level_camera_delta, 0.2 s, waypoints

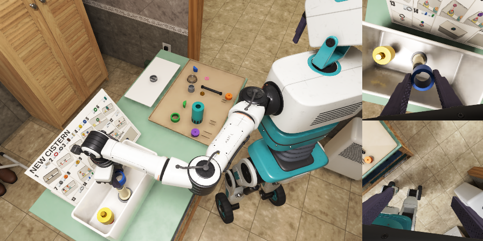R 557 670 884, 0 100 0, 95 0 30, 128. L -232 840 312, 1 100 1, 5 -1 100, 46. Base. Camera 1849, 0 83 55, 100 0 0

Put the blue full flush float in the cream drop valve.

R500500501 L495525490499499501490 B500500500
